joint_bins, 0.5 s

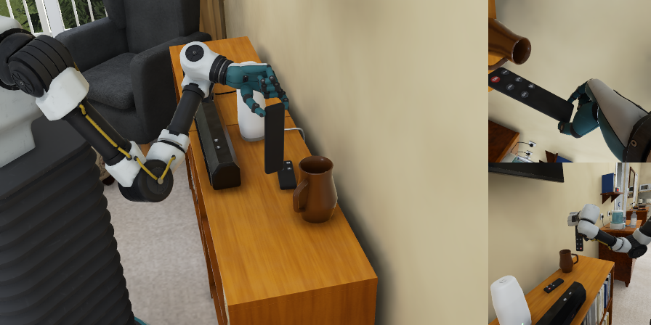R joints 14 22 111 -52 -98 -21, 355 -505 341, -47 -83 -31, 87 -49 0, 30, tips 15 13 124, 15 72 126, 6 45 65, -10 42 58, -21 41 53. Torso joints 371. Camera -658 -1167 983, 67 50 -54, 56 -82 -7

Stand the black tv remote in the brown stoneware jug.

184 119 40 103 138 149 40 128 128 128 128 128 128 128 128 128 128 128 128 128 128 128 128
